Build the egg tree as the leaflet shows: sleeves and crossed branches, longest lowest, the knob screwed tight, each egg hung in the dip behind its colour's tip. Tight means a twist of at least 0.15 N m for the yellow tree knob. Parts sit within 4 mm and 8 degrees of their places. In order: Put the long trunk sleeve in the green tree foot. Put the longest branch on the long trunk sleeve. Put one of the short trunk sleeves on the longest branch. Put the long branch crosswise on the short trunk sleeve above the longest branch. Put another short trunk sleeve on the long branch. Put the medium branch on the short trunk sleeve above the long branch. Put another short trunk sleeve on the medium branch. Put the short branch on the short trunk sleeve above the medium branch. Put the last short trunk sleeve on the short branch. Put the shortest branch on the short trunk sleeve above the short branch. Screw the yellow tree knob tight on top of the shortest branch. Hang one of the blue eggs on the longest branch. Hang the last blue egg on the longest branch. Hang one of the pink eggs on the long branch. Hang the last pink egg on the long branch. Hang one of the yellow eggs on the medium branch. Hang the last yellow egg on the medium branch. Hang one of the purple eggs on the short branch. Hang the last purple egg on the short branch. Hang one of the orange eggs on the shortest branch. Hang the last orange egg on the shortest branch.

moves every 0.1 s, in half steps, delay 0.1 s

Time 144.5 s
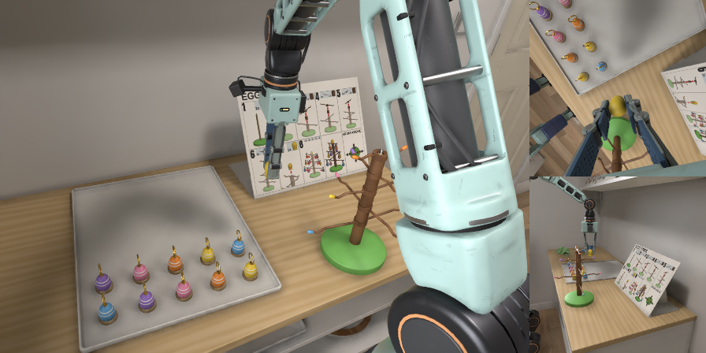C535 R516609421499600501478499598027e528500345

R586440493498476500500
R584442494500476500500
R584442492500476498500
R588444491498476498500
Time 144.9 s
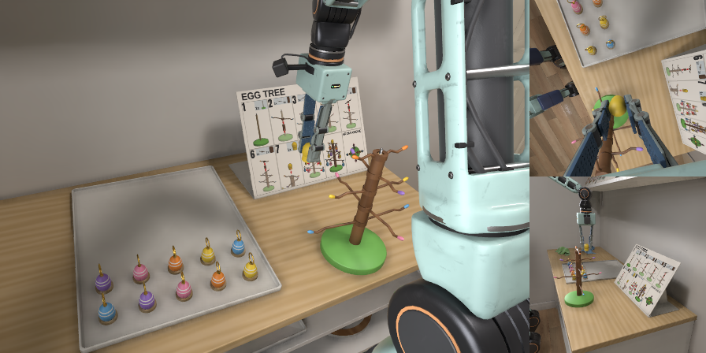C535 R535596419499600501460499592027e538494339

R590448493498476498500
R590450493500476500500
R588452493500476500500
R586456493500476500500
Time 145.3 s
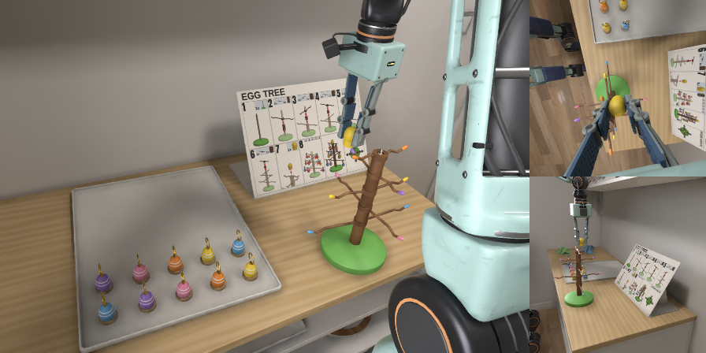C535 R552586418499600500446499584027e546490334

R572468493498480500500
R555478494498486498500
R529488498500494498500
hold
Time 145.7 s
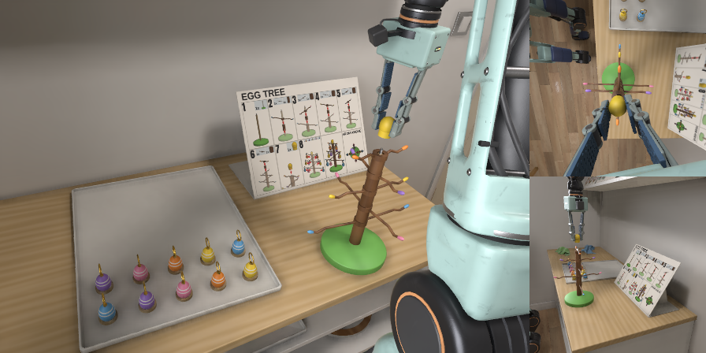C535 R569578416500600500434500575027e551490332

hold
hold
hold
R500520502
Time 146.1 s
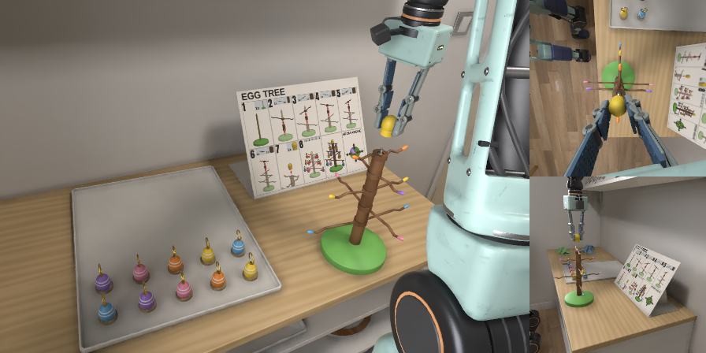C535 R569578416500600500434500575027e551490332

R497538504e490504511
R498540502
R498532500502500498500
R500522500
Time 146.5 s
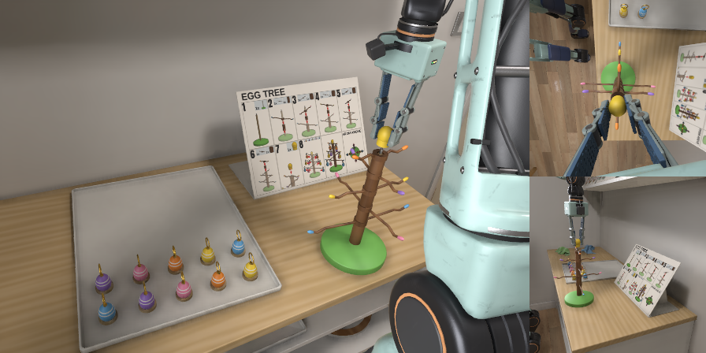C535 R569585416500600500434500575027e549490334

R500514500
R500512502
R500512500
R500508500
